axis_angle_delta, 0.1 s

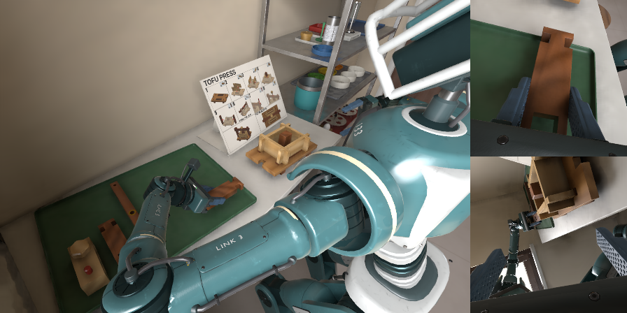R 317 -302 961, 27 91 -31, -6 -31 -95, 110. L 370 252 866, 3 -79 -62, -100 -4 0, 44. Base. Camera -54 525 1448, 59 -48 -64, -61 -79 3

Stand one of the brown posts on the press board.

right position: 0.0 0.0 0.0; rotation: -0.14 -0.99 -0.06 0.1
left position: 0.0 0.0 0.4; rotation: -0.85 0.47 -0.22 0.1; gripper: 3.4
base: 0.0 0.0 0.0
